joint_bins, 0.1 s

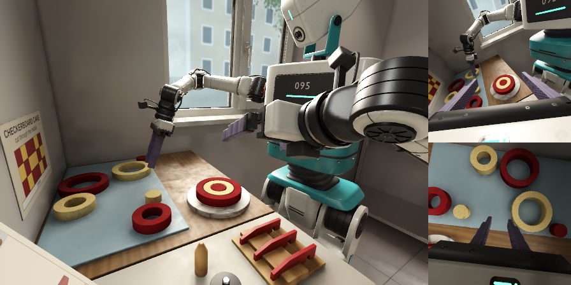R joints 111 66 -120 110 -102 66 57, 503 -357 940, 33 -6 -94, -19 -98 -1, 46. L joints 55 37 -37 90 -56 90 -73, 419 60 1102, -34 -86 -38, -88 43 -19, 128. Torso joints 383. Base. Camera 752 323 1209, -61 -75 -26, -78 62 2

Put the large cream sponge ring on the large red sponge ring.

126 128 129 116 131 126 119 91 128 128 128 128 128 128 128 255 128 128 128 128
